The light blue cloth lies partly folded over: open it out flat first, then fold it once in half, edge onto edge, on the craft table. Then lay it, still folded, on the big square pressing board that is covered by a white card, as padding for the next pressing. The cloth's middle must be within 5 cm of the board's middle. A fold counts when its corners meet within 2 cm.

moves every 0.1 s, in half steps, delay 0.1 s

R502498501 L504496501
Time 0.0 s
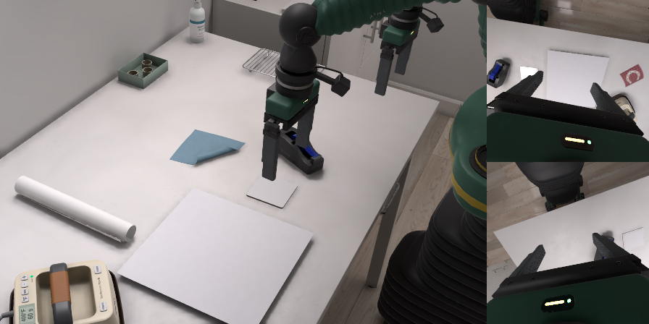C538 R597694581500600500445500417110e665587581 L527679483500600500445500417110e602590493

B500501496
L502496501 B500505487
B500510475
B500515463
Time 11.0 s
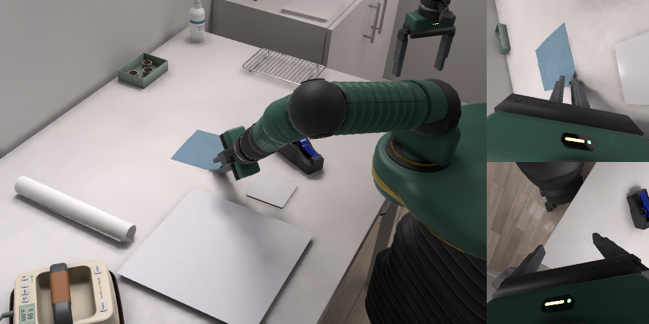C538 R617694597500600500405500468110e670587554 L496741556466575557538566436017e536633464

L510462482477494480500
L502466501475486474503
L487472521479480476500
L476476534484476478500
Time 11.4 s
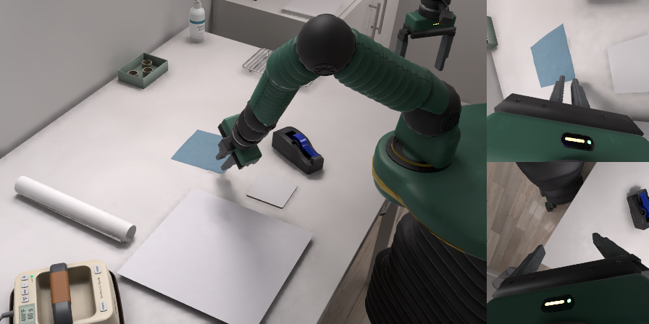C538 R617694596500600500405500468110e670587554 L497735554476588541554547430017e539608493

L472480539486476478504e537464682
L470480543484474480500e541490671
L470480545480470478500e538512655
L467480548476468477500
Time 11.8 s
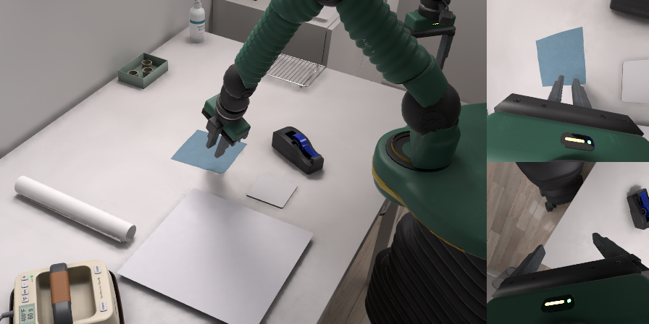C538 R617693596500600500405500468110e670587554 L490731563485595527573529439021e546605528

L464480549474466478503
L467484548475466481500
L469484547476468483500
L475488536479474488500
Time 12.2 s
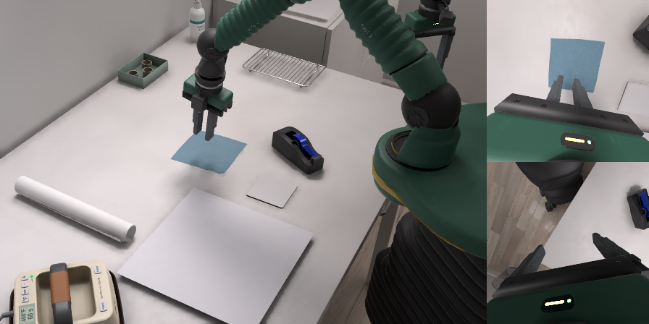C538 R617694597500600500405500468110e670587554 L484729573495599510588509453024e548617549

L483490526484480492500
L492494512493488496500
L499496504498496499500
hold
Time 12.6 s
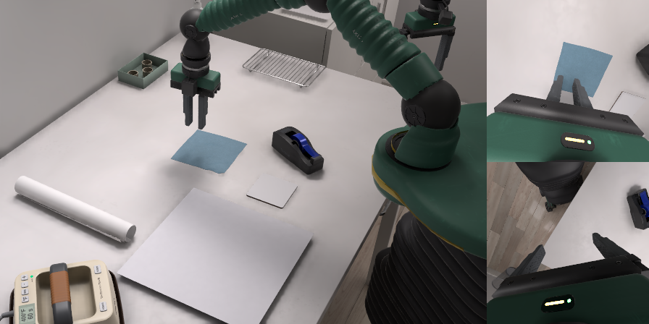C538 R617694596500600500405500468110e670587554 L480727578500600500593499464024e546625553

hold
L494514506501502498500
L485534514499504496500
L477550517499504496500
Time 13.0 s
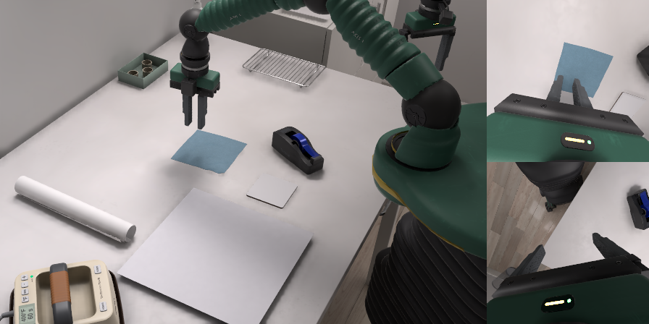C538 R617693596500600500405500468110e670587554 L478731579502600499593498462024e543630554

L475556519499504497500
L482550515499504497500
L493540508
L499532502
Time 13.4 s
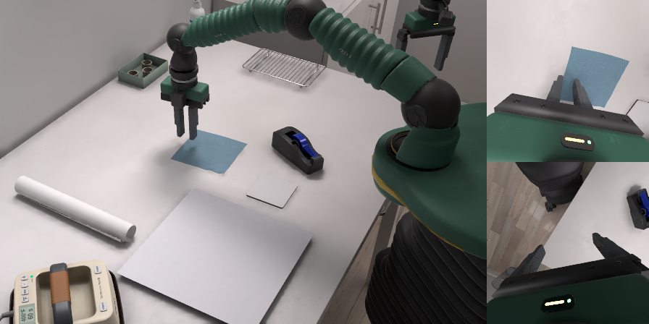C538 R616694596500600500405500468110e670587554 L474741582505600498592495460024e538644554

L502524501
L503512499
hold
L503500499
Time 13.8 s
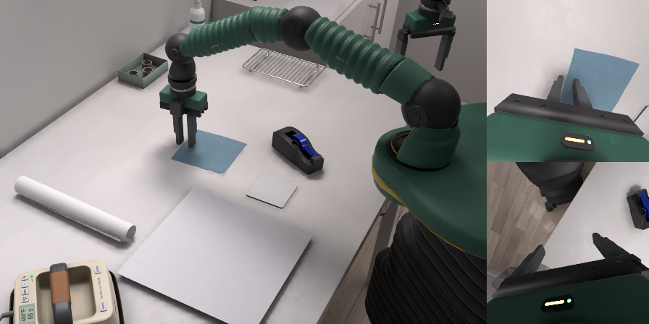C538 R617693596500600500405500468110e670587554 L474746582504600498592495460023e537647554

hold
L503500499500500500492
L505500498
L510500495500500500490
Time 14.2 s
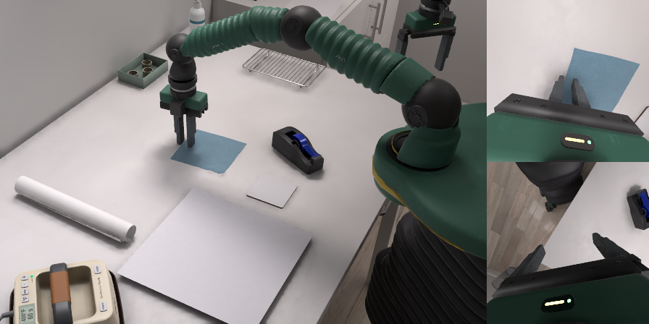C538 R617694596500600500405500468110e670587554 L474746582504600498592496460016e537646554

L513500494
L511500493500500500495
L510500495
L510500495
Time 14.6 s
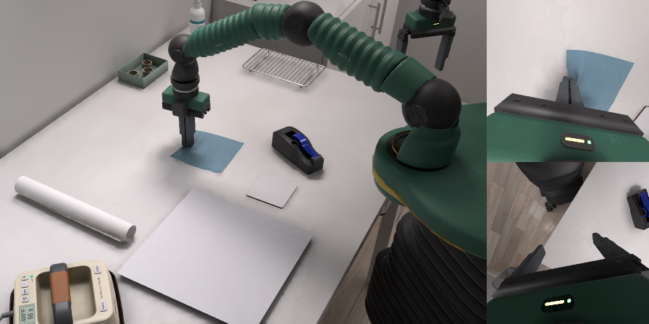C538 R617693596500600500405500468110e670587554 L476746581504600499592496460002e538644554

L510500497
hold
L505500498
hold
L503496497
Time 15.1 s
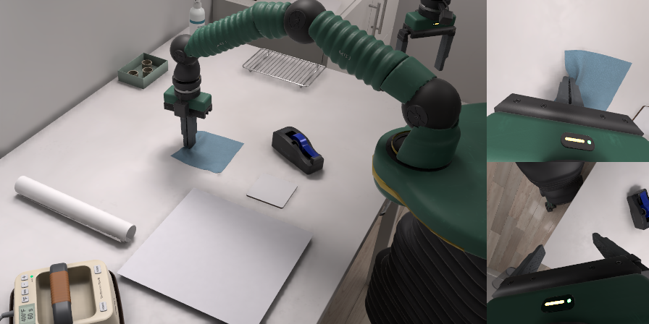C538 R617693596500600500405500468110e670587554 L476746581504600499592496460002e539643555

L508480496503500510500
L515460493508500520500
L525446489512500527500
L535446485513500530500
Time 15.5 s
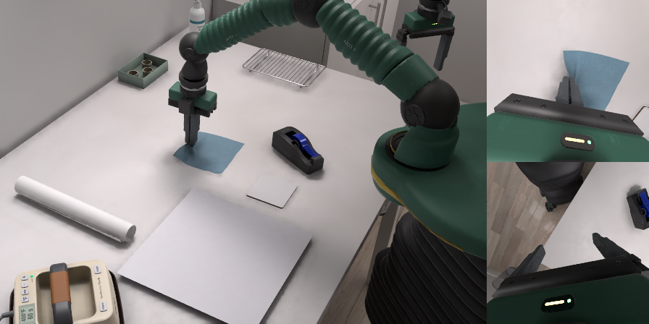C538 R617694596500600500405500468110e670587554 L479738580489599506591513461002e546628555

L543458481512500527500
L548472478512500527500
L548488476512500527500
L550502477512500527500
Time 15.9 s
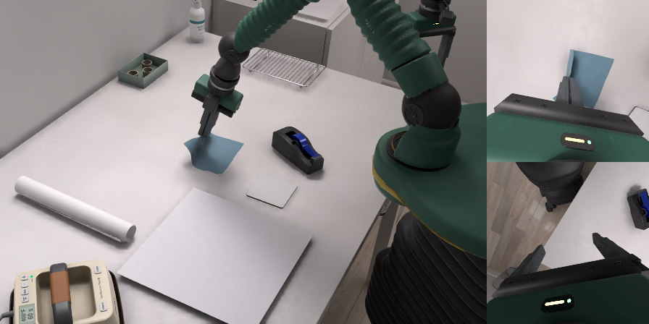C538 R617694596500600500405500468110e670587554 L488734576471595514587532462002e556610549

L546514476510500527500
L539520478511500525500
L536520481509500522500
L532516488510500520500
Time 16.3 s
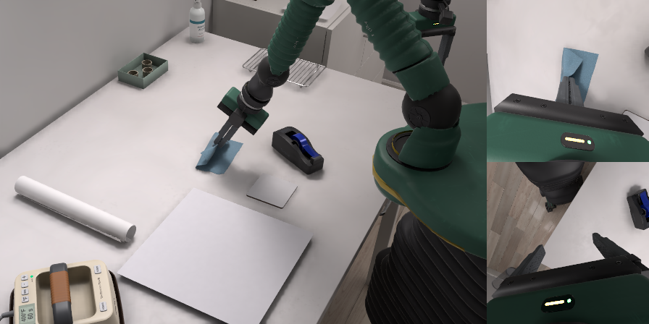C538 R617693596500600500405500468110e670587554 L497738572454587520579550465002e551607538

L521508495508500513500
hold
L503498499
hold
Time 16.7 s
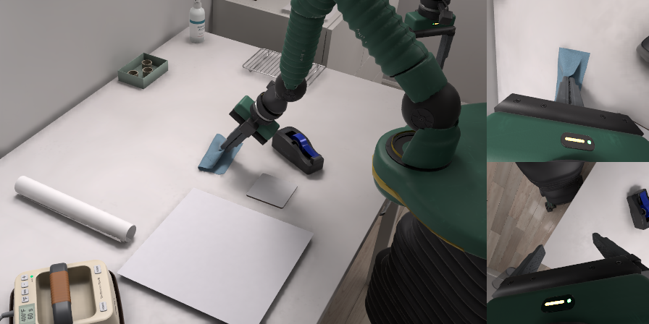C538 R617694596500600500405500468110e670587554 L499740571449583523576556467002e547608536

hold
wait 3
L506500494501496503500
L512506489501494504500
L515508488501492504500
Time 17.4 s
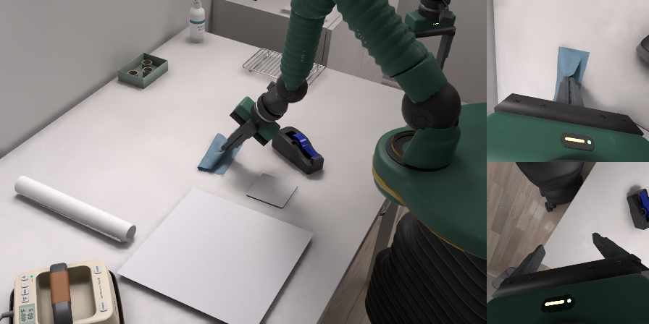C538 R617693596500600500405500468110e670587554 L500741570448582522576557469002e547609537

L514508490501492504515
L509504492
hold
hold
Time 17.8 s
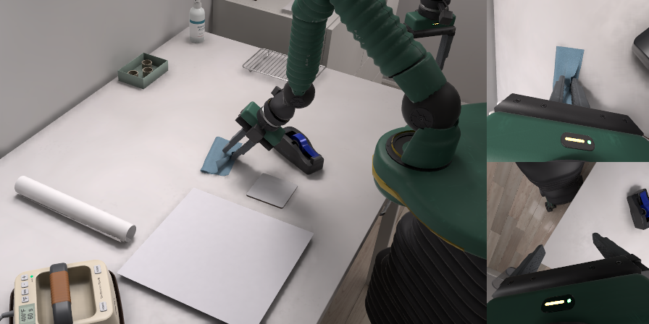C538 R617694596500600500405500468110e670587554 L502742569445581520576558472017e546610539

L503492497
L513478494495500490500
L521464488488504479500
L515460486481520476500
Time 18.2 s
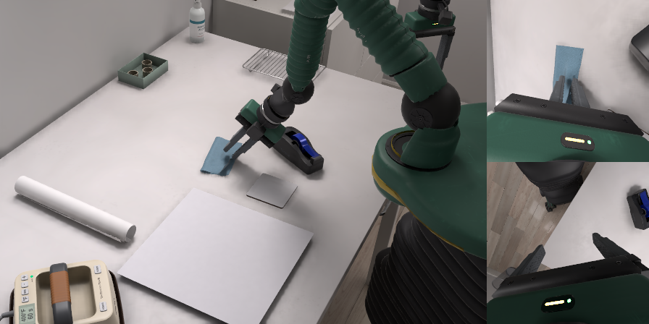C538 R617694596500600500405500468110e670587554 L504738567454587517580549466017e551605537

L503466484475534481503
L493474485471546486500
L486480485472552488505
L481484483474556489500
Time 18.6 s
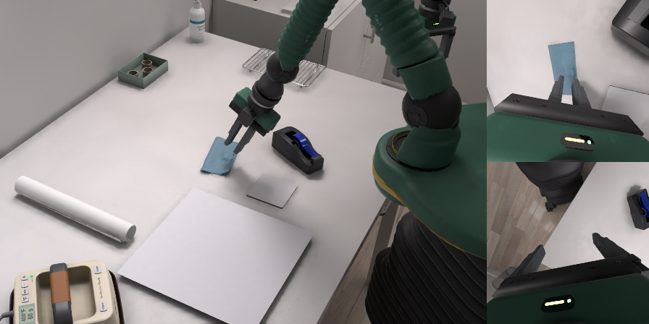C538 R617694597500600500405500468110e670587554 L502733564468594512567531432022e560601541

L479486480476556490500
L481486481476556490500
L481486481479558488503
L481486481481558489500
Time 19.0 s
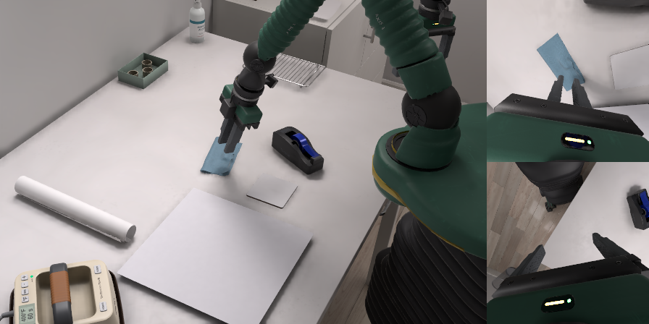C538 R617693596500600500405500468110e670587554 L498731561479597508538516409025e558602540

L481486483483558488500
L482486483486558487500
L482486483488558485503
L484486484490556486500
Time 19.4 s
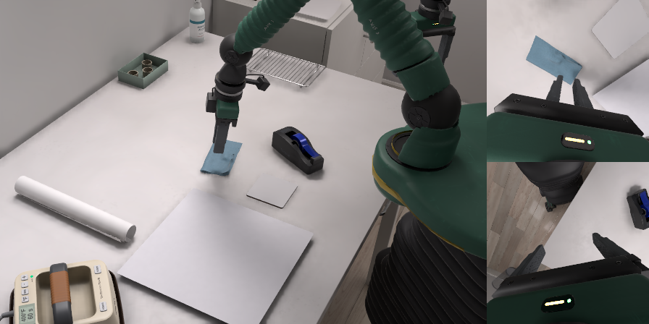C538 R617694596500600500405500468110e670587554 L493729557493600503491502400028e551605536

L484486484492550487500
L487490487495538490500
L492492493498526493500
L499494496499514497500
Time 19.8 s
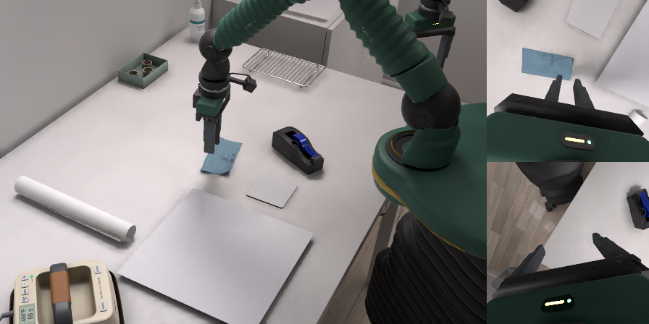C538 R617694596500600500405500468110e670587554 L491727555500600500466500406028e546607533

hold
L503496499
hold
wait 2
L514514496503496499500
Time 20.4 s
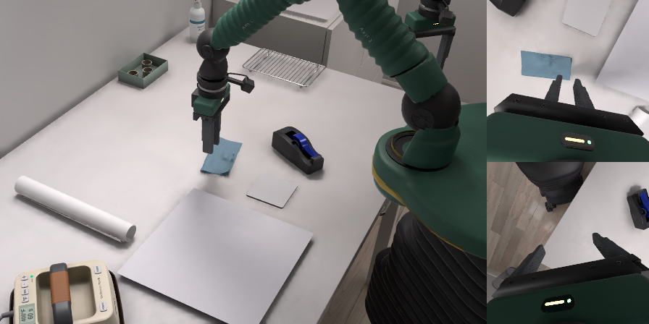C538 R617694596500600500405500468110e670587554 L491727555500600500465500406028e546607533

L528534493505490498500
L536548489507486498500
L537552490507486498500
L529548491504492499500
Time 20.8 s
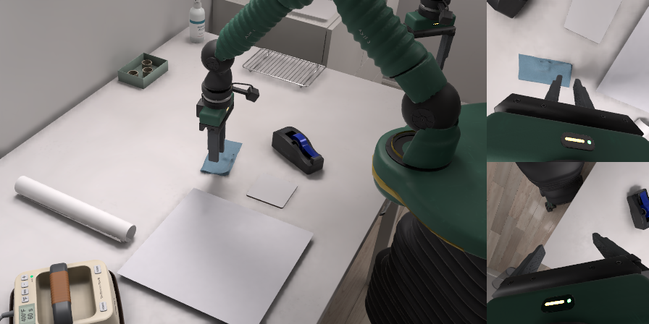C538 R617694596500600500405500468110e670587554 L496736553501600504473504404028e544609532

L517542493504496499500
L508534496
L504526499
L502512501
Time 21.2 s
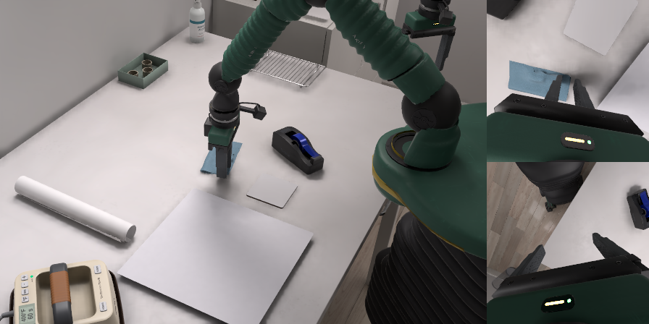C538 R617693596500600500405500468110e670587554 L499745553502600506475506403028e540613532

hold
hold
L503502499500500500500
hold
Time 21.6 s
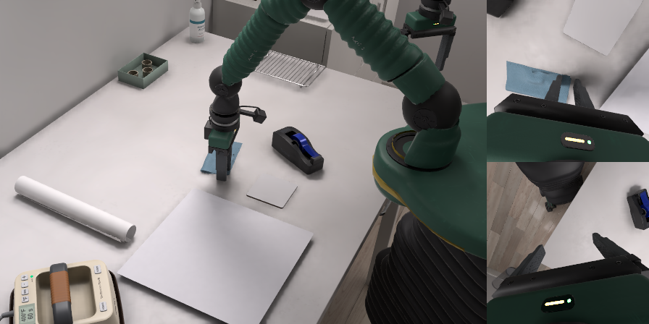C538 R617693596500600500405500468110e670587554 L499746553501600506475506403028e540613533

L503502499500500500490
L503500503
L504500506501500498482
L505500510
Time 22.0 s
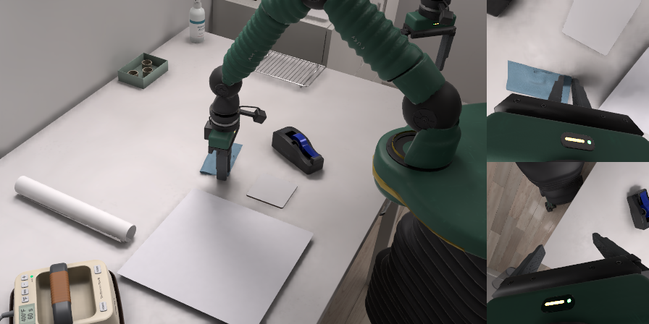C538 R617693596500600500405500468110e670587554 L499746553502600506475506403009e540614533

L506500508500500500495
L505500510502500501495
L504500508
L504500506500500500500
